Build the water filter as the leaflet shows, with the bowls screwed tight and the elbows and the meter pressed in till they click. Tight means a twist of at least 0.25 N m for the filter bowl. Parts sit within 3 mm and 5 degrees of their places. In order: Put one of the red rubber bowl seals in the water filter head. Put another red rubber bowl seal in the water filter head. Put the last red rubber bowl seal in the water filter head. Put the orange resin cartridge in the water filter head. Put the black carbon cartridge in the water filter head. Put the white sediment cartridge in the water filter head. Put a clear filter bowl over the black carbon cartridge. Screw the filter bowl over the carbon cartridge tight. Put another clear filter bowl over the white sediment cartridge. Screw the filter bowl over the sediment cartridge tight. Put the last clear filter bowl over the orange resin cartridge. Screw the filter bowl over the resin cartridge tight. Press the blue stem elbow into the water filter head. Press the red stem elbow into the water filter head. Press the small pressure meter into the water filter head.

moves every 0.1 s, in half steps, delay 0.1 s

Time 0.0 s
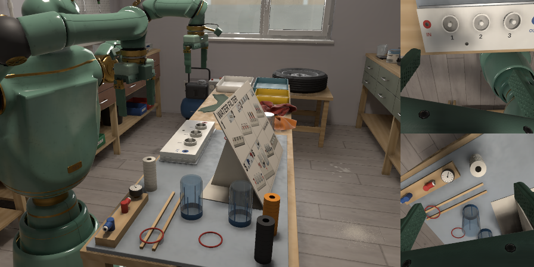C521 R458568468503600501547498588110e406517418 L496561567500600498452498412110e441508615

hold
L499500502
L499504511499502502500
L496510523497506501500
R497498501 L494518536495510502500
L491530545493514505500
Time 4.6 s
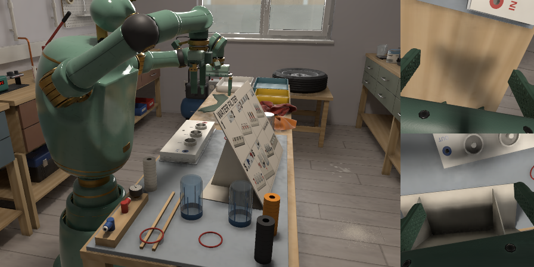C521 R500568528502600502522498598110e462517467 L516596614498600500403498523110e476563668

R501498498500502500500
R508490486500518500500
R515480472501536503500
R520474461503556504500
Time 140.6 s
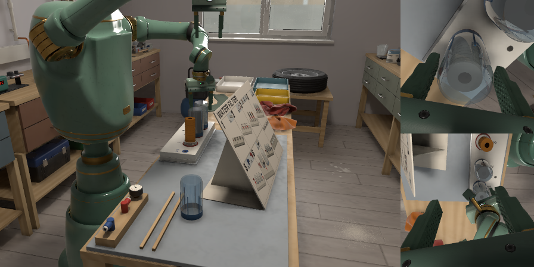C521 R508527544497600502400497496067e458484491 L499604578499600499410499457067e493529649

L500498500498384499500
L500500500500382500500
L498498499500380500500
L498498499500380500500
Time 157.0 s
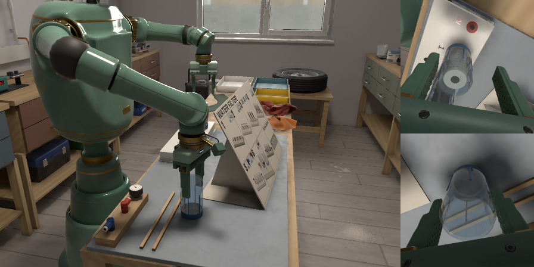C521 R494614441497600498453497412057e429527433 L505589593502600501600498499067e485535662

R477426526500464500500
R467412539502444501500
R467410551502426501500
R472412562501416503500e482448499 Le501500498
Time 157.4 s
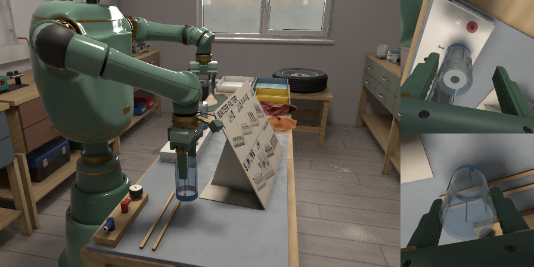C521 R489598447499600498484498401057e422518430 L505589593502600501600498499067e485535662

R484424571499412502500
R492436576499410502500
R499450580501412503500
R503456582501412503500
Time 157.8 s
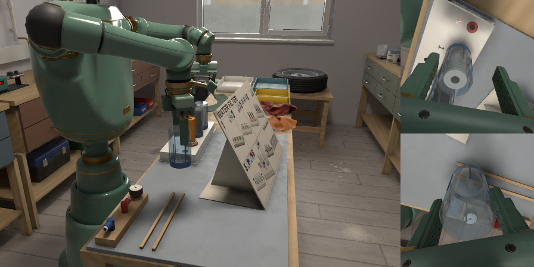C521 R486583461500600496548497412057e424509432 L505589593502600501600498499067e486535662

R505460578500412500500
R504462575500412500500
R503466573502412501500
R503470573502412501500e534468533
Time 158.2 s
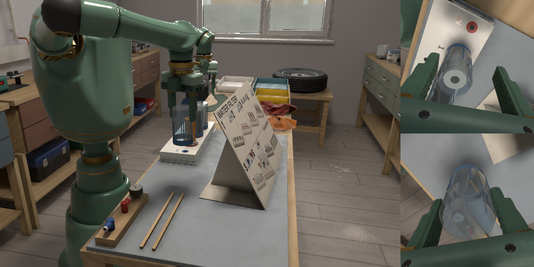C521 R487574477502600497592497462057e431503438 L505589593502600501600498499067e486535662

R503474577500414500500
R504474580500414500500
R502474583500412500500
R502476583502414501500
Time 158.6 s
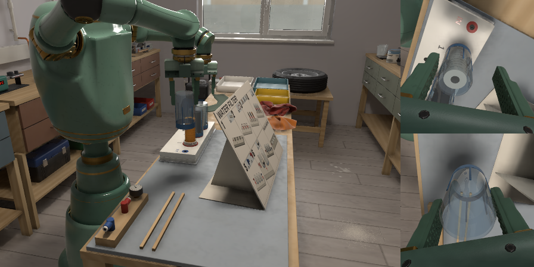C521 R489569494503600498596498526057e440497447 L505589593502600501600498499067e486535662

R502482588502412501500
R503488593500412500500
R504496600501412498500
R506506604503414499500
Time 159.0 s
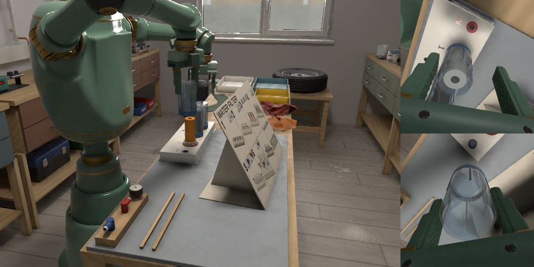C521 R490566511503600500566498575057e448494456 L505589592502600501600498499067e486535662

R507526600502420501500
R508542589500430500500
R507550558501450498500
R502546529501468498500
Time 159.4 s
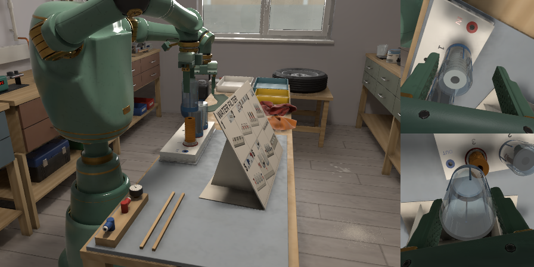C521 R492572535502600502507498600057e460498474 L506589593502600501600498499067e486535662

R501526507501484498500
R497508501
R498500499
hold
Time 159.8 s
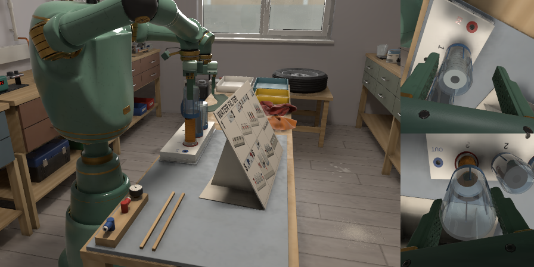C521 R492577537502600502496498600057e461500475 L505589592502600501600498499067e485535662

R498502499
R495520497
R490542497
R492560498
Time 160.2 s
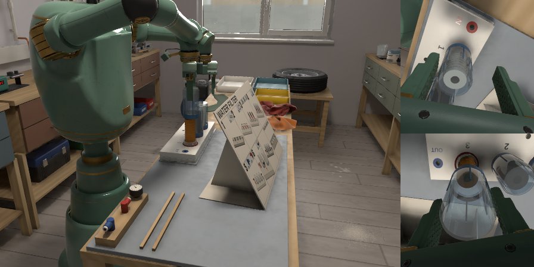C521 R492579537502600502496498600057e462501475 L505589593502600501600498499067e485535662

R496570498
R500570500
R499564502
R499550502
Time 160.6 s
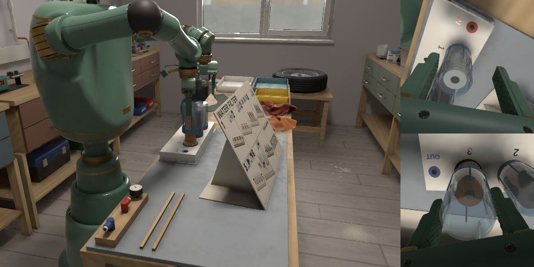C521 R491596536502600502496498600057e465512476 L505589593502600501600498499067e485535662

R501536503500504500500
R500518500500516500500
R500504500500530500500
R497500501500548500500
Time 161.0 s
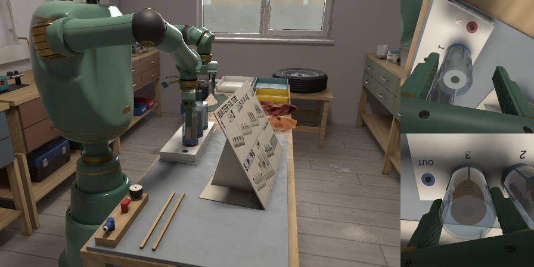C521 R491602537502600502504498600057e466515477 L505589593502600501600498499067e485535662

R497500501500564500500
R497502501500584500500
R496502503500602500500
R496502503500610500500
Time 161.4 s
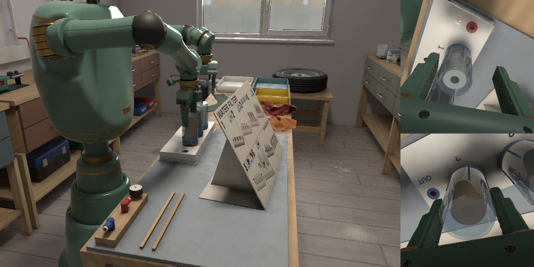C521 R491602536503600501547498588057e466517476 L506589593502600501600498499067e485535662

R496502503500612500500
R498502504500612500500
R498502504502612501500
R498502504502612501500
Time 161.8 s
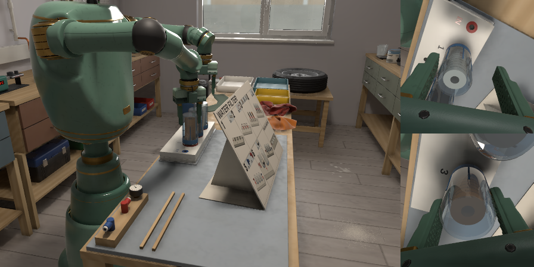C521 R490602537503600498597498524057e466521475 L506589593502600501600498499067e486535662

R499502502502612501500
R499502502502614501500
R499502502500612500500
R497502501501614503500
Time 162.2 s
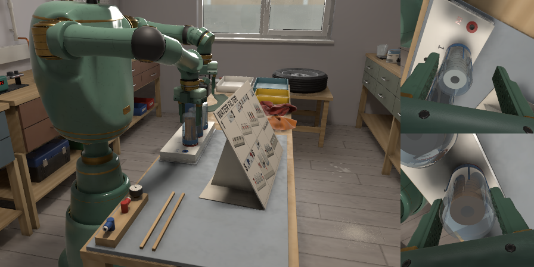C521 R490602537501600497582498443057e465526474 L505589592502600501600498499067e485535662

R497502501502614501500
R497502501502612501500
R497502501502612501500
R497502501502612501500
